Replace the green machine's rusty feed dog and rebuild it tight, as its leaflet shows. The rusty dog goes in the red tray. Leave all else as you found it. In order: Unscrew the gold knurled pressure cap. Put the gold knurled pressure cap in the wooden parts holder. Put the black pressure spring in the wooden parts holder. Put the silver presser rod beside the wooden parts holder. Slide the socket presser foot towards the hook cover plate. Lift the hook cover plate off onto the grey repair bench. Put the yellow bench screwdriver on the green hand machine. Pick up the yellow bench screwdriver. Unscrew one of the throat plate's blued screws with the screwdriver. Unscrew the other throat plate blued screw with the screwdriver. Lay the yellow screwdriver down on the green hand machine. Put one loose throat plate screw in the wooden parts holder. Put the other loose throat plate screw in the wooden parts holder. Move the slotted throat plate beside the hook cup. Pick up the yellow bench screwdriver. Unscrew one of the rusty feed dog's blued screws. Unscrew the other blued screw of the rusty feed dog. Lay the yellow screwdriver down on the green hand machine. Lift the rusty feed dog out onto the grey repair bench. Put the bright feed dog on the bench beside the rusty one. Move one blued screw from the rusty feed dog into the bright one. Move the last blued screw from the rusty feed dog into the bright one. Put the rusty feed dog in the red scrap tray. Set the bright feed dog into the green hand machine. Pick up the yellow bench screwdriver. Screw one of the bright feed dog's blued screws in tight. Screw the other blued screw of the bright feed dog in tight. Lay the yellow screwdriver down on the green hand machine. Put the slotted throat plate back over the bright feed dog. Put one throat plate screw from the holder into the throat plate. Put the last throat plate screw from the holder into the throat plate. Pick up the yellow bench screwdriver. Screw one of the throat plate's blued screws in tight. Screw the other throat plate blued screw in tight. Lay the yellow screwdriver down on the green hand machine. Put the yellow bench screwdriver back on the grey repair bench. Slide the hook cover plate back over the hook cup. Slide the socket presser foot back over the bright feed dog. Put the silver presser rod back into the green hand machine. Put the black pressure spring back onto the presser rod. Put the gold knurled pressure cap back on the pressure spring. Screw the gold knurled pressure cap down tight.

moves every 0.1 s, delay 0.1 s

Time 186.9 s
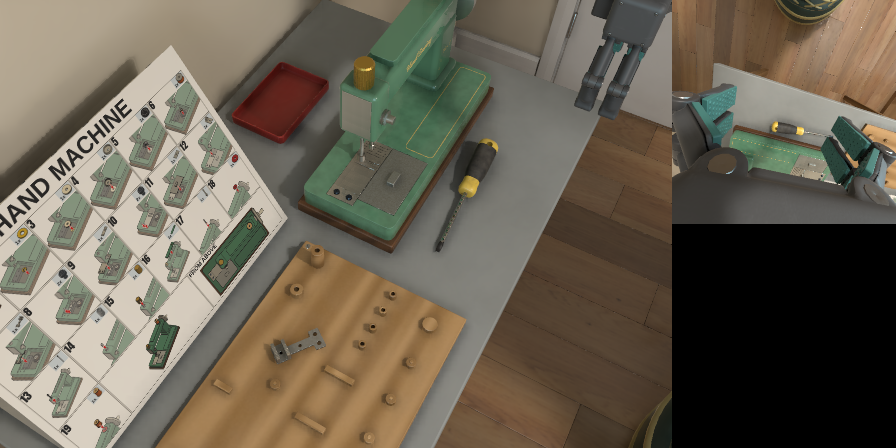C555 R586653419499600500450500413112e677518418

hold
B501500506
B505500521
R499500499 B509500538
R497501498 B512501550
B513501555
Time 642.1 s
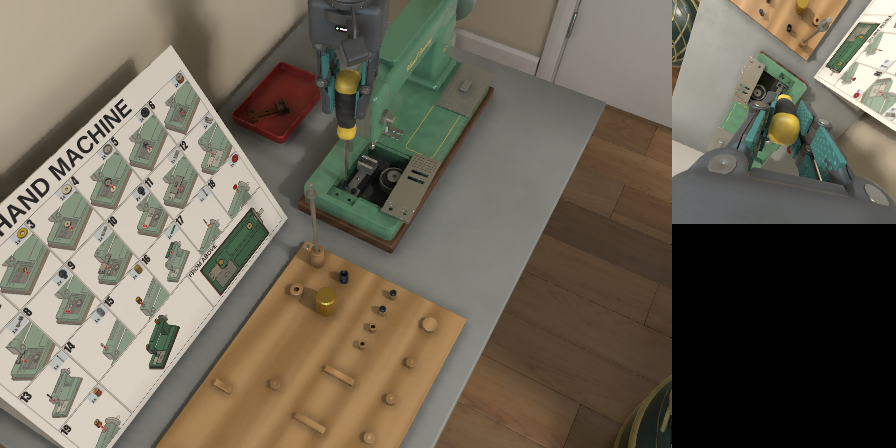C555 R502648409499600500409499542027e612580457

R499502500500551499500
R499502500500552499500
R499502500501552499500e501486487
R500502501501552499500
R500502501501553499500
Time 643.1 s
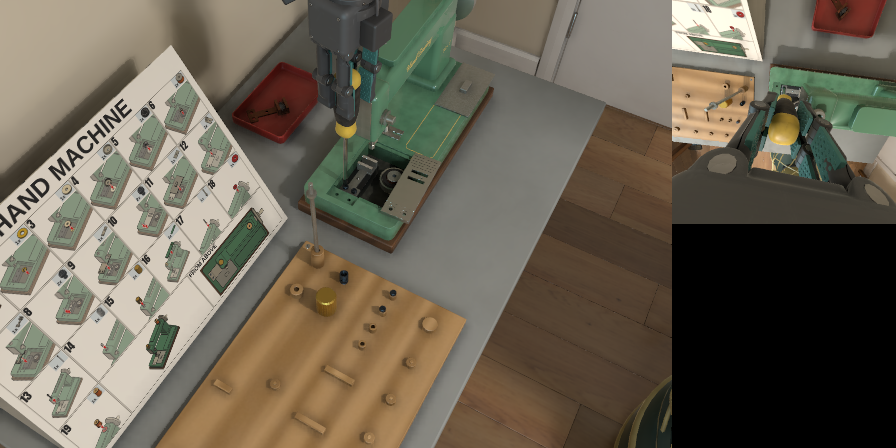C555 R502648411498600499572502569027e614567447

R502500501501530498500
R501497500501502498500
R500496498501475498500e497505500
R499496495501456500500
R499497496500447501500
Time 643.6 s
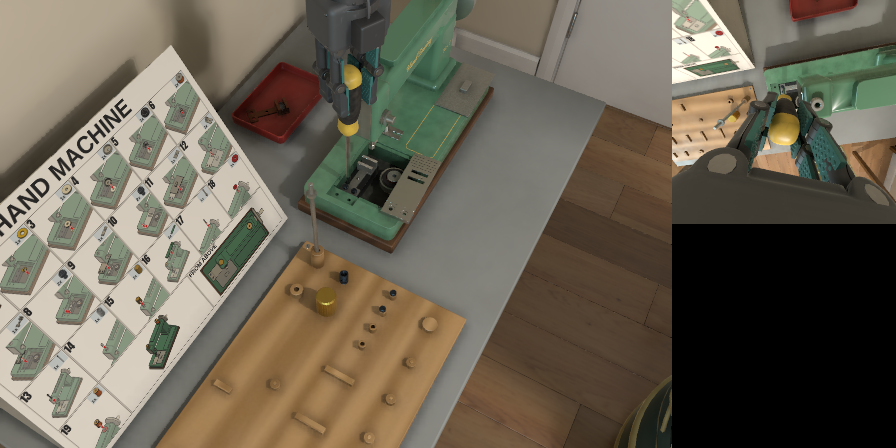C555 R502647410500600500572500569027e614565445

R500499499500446500500
R500500501500447500500
R500500500500446500500
R500499499499446501500e498511511
R500499500499448500500
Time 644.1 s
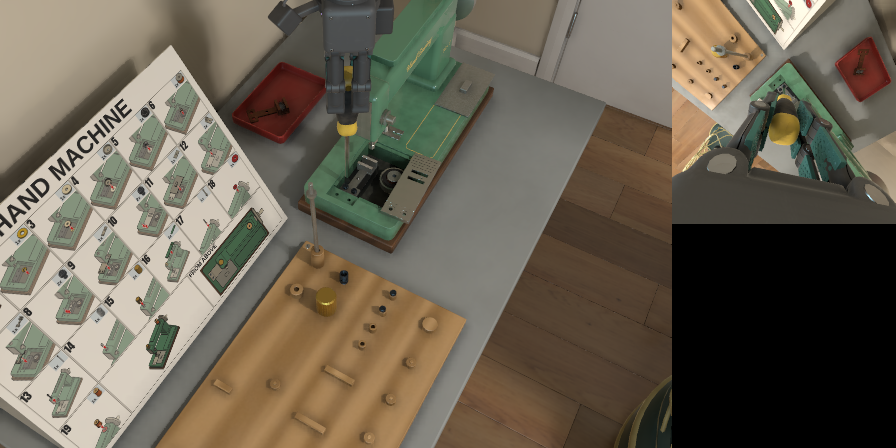C555 R502647410500600500477500597027e613573452

R501499500500448500500
R500500500500449501500
R500500500500449501500
R500500500500449500500
R500500500500448500500
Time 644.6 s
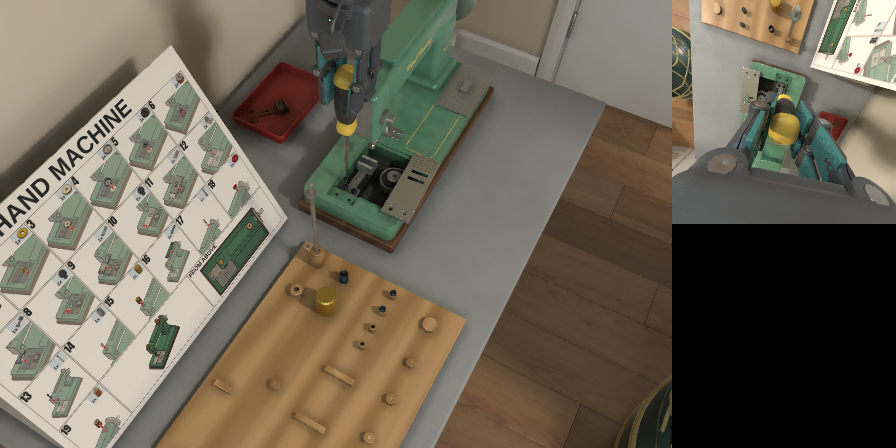C555 R502647410500600500406500533027e612581458

R500500501500449500500
R501500501500453500500
R500499500500461500500
R500500499500472500500
R500500499500483500500
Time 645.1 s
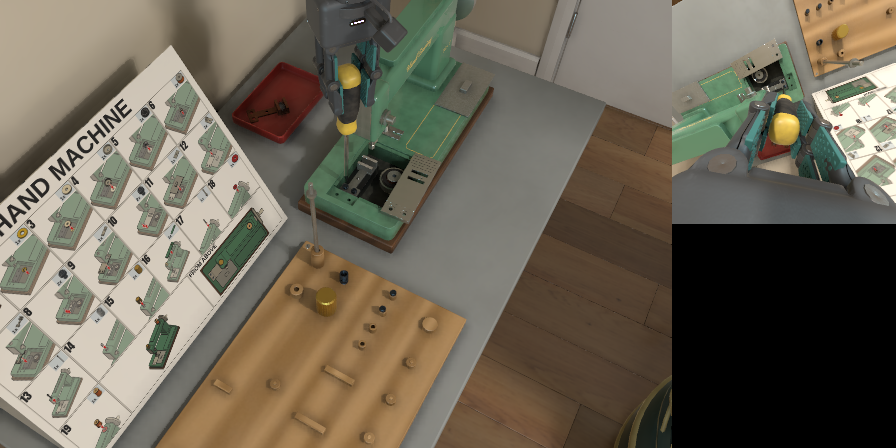C555 R502647410500600500410500456027e611586461

R500499499500491501500
hold
hold
hold
R501501499500504499500e501497498
